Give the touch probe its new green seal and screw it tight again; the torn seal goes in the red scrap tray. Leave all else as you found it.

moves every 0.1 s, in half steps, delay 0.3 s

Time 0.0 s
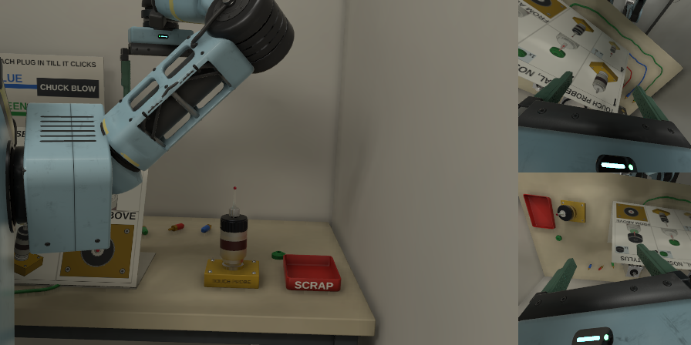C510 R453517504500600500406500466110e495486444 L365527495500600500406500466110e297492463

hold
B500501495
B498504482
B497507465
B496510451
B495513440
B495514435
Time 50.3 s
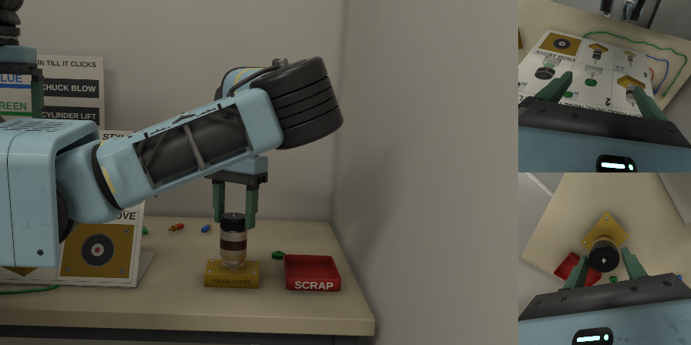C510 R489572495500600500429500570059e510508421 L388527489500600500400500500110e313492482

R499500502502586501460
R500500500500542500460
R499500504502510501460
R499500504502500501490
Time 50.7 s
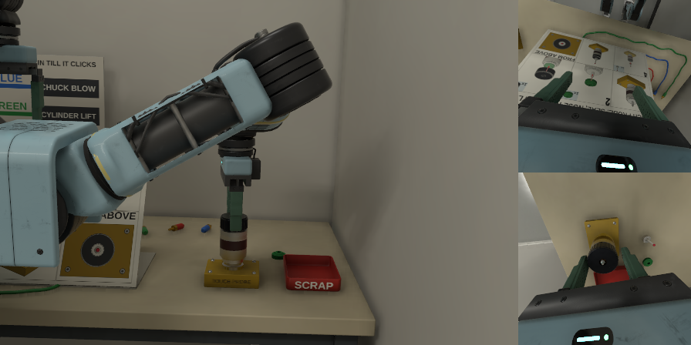C510 R489572494500600499500501600051e505499421 L388527489500600500400500500110e313492482

R499500504502472501490
R499500504500428500490
R499500504500396500500
R499500504500386500500
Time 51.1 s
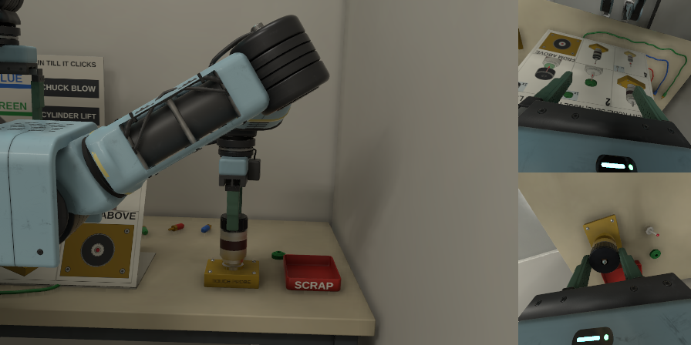C510 R489572494500600500497500600049e505499421 L388527489500600500400500500110e313492482

R500500504500384500500e519536501
R501500503500384500500
R501500503500384500500
R501500503500384500500
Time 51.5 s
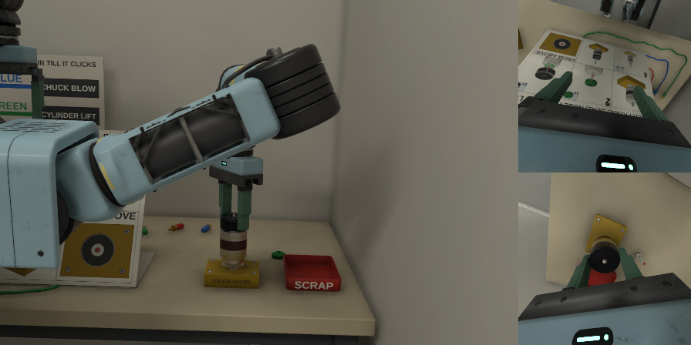C510 R489572494500600500426500567049e510508421 L388527489500600500400500500110e313492482

R501500503500384500500
R501500503498384499500
R501500503498386499500
R502500501500386500500
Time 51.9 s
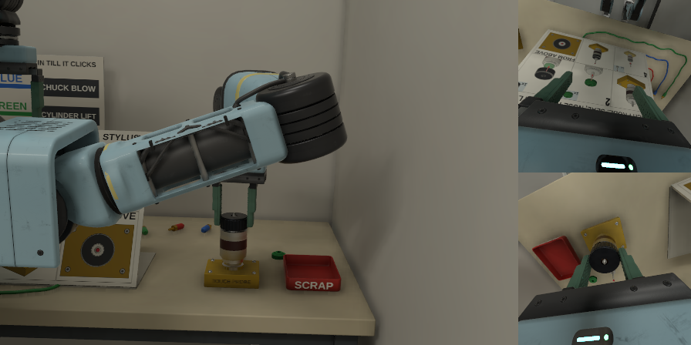C510 R488572494500600501401500488049e513516421 L387527489500600500400500500110e313492482

R502500501499384502500
R502500501500384500500
R502500501500384500500
R504500501498386499500
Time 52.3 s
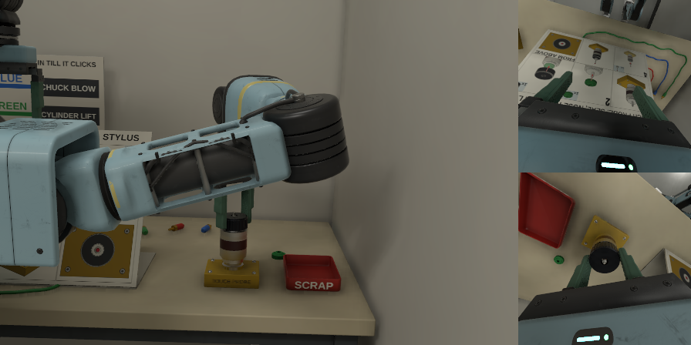C510 R488571494500600500444500417049e515522422 L387527489500600500400500500110e313492482

R504500501498386499500
R504500501498386499500
R504500501498386499500
R504498501498386499500
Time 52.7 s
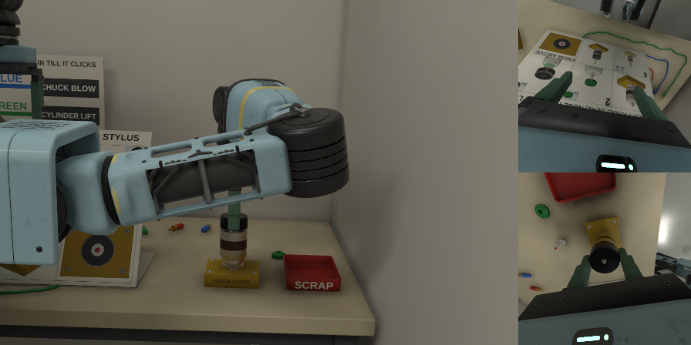C510 R488571494500600501527501404049e515525423 L387527489500600500400500500110e313492482

R504498501500386500500
R504496501501386498500
R503496503501412498500
R501496503501458498500
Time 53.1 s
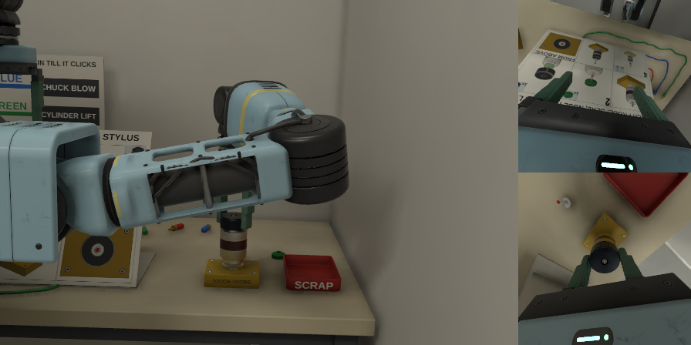C510 R488571494499600500590500457049e516527423 L387527489500600500400500500110e313492482

hold
hold
R501496503501498498510
R503496503501498498509
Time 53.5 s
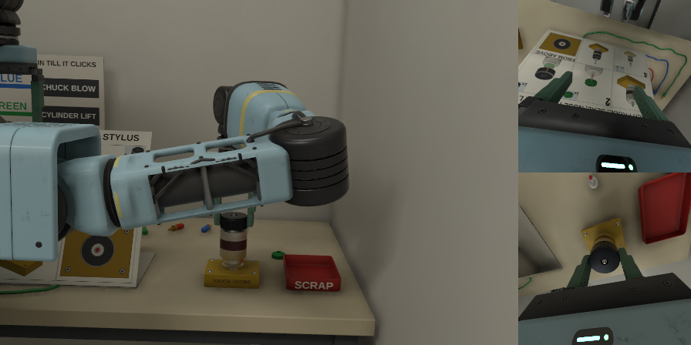C510 R488571494500600500600500495049e516527423 L388527489500600500400500500110e313492482

R502496501500500500500
hold
R500500500500508500500
R500502500501548498500
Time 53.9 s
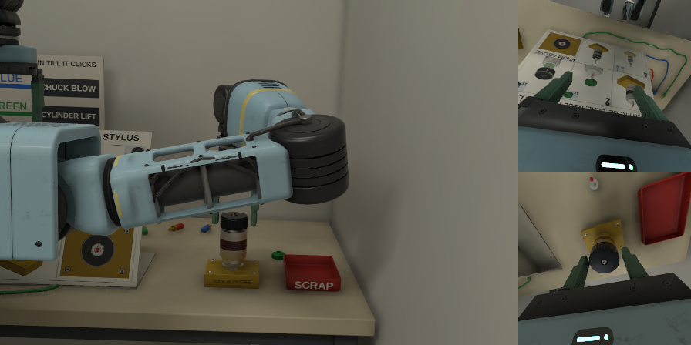C510 R488571495500600500600500496058e516527423 L387527489500600500400500500110e313492482

R500502500501590498500
R500500500500608500500
R500500500502612501500
R500500500502614501500
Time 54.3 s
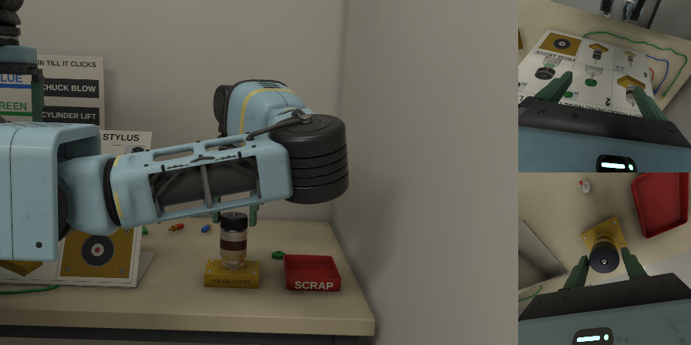C510 R489571494500600500592500462058e516526423 L388527489500600500400500500110e313492482

R500500500500614500500
R500500500500614500500
R500500500500612500500
R500500500500612500500
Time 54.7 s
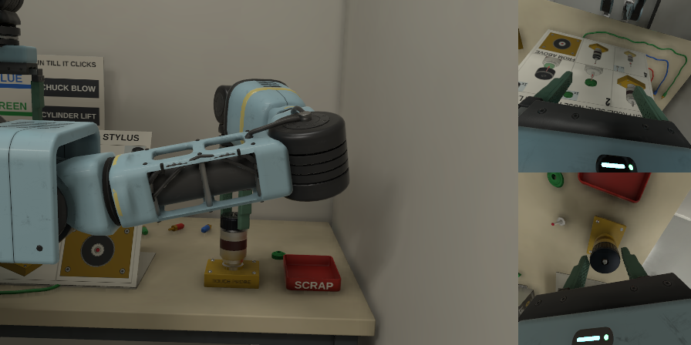C510 R489571494500600500532500405058e515525423 L388527489500600500400500500110e313492482

R500500500500612500500
R500500500500612500500
R500500500500614500500
R500500500500614500500
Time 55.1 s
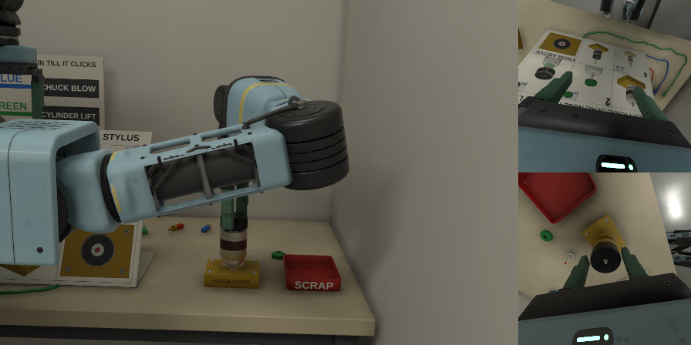C510 R489571494500600500449500414058e515521422 L388527489500600500400500500110e313492482

R500500500500612500500
R499500502502612501500e489468496
R499500502502612501500
R498500499500612500500
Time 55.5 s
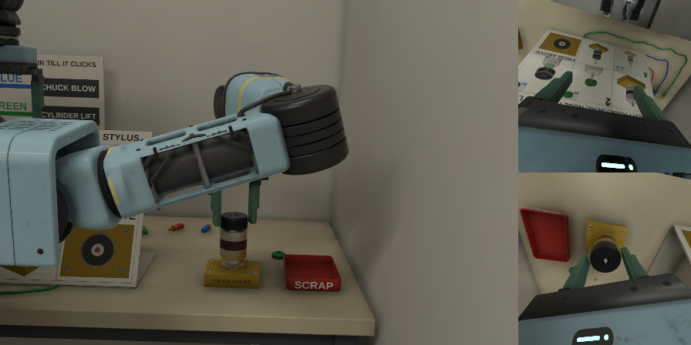C510 R489571494500600500402500482058e513516422 L388527489500600500400500500110e313492482

R500500500500614500500
R500500500500614500500
R499500502502612501500
R497500501502612501500e476456501
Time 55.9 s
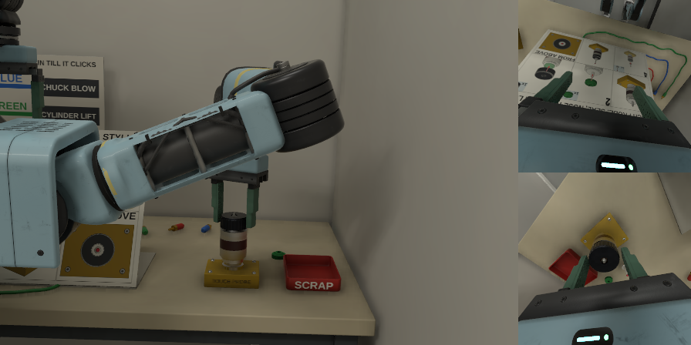C510 R489571494500600500422500563058e510508421 L388527489500600500400500500110e313492482

R500500500500604500460
R500500500500566500460
R499500504502524501460
R498500506502502501490
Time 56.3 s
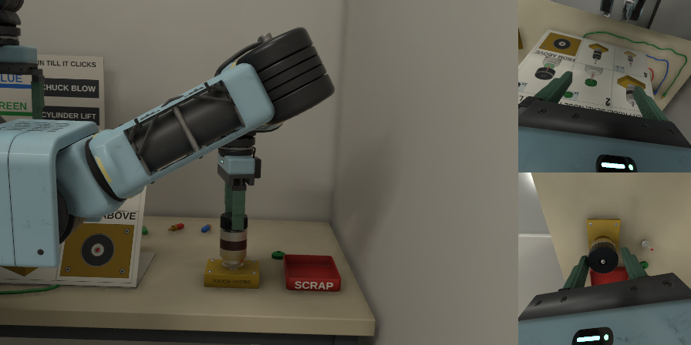C510 R489571494500600499494501600053e505499421 L388527489500600500400500500110e313492482

R499500504502490501490
R499500504502450501490
R499500504502408501500
R499500504502388501500
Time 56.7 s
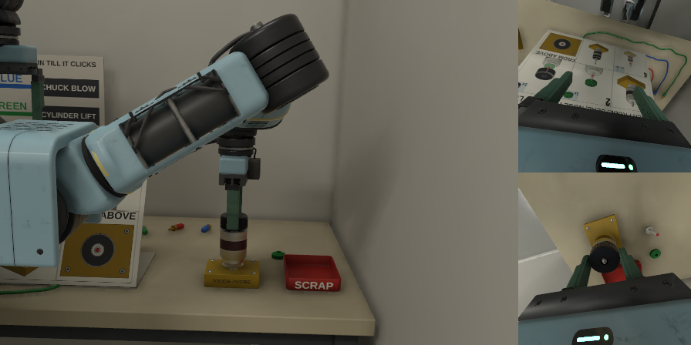C510 R489571494500600499503501600050e505498421 L388527489500600500400500500110e313492482

R499500504500384500500
R499500504500384500500
R501500503499384502500
R501500503499384502500e513534505
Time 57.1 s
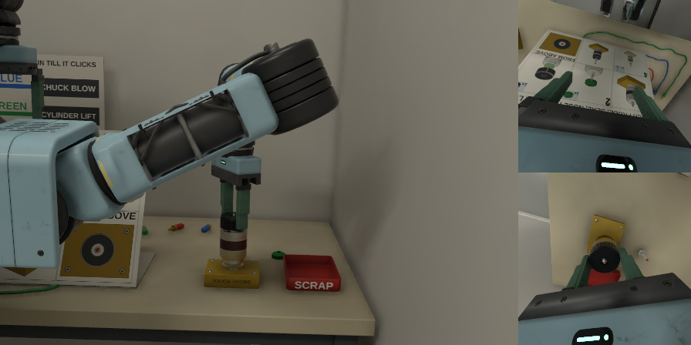C510 R489571494500600500433500575050e509507421 L388527489500600500400500500110e313492482

R501500503500386500500
R501500503500386500500
R501500503500384500500
R502500501500384500500
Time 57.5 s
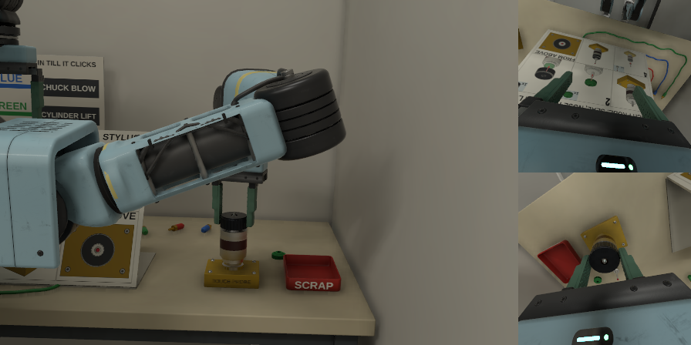C510 R488571494500600500401500489050e512514421 L387527489500600500400500500110e313492482

R502500501500384500500
R502500501498384499500
R502500501498384499500
R504500501498384499500
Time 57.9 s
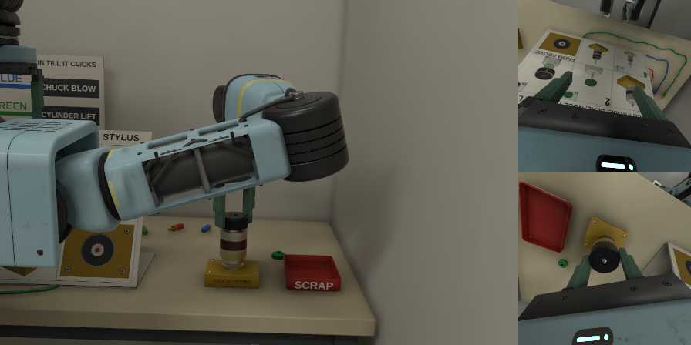C510 R488571494500600501436501424050e514521422 L387527489500600500400500500110e313492482

R504500501498386499500
R504500501498386499500
R504500501498384499500
R504498501498384499500
